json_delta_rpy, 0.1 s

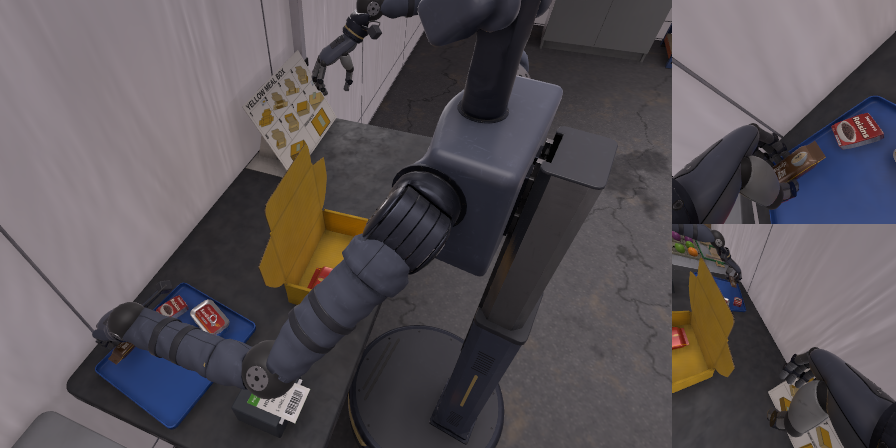R 502 -260 1150, -5 2 -100, 72 70 -2, 45, tips 15 17 124, 21 77 125, 4 77 125, -12 77 121, -28 79 109. L 614 488 845, 3 1 -100, -100 -2 -3, 29, tips 15 -23 124, 21 -67 125, 4 -68 125, -13 -67 122, -28 -64 110. Base. Camera -77 636 1759, 38 -56 -73, -85 -53 -3

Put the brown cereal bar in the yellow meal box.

{"right": {"grip": 0.46}, "left": {"position": {"x": -19.6, "y": -3.6, "z": 8.5}, "rotation": {"roll": 0.1, "pitch": 0.0, "yaw": -1.7}, "grip": 0.15}}
